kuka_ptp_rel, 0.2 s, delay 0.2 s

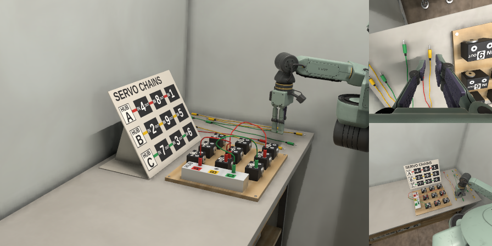R joints 102 104 -66 131 -64 98 -134, 498 -174 85, 0 0 -100, 21 98 0, 22. Torso joints 599. Base. Camera 175 1448 604, 38 -87 -30, -91 -41 3

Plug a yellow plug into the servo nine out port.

PTP_REL {A1 0.04, A2 -0.29, A3 -0.75, A4 0.26, A5 -0.70, A6 -0.33, A7 0.23}
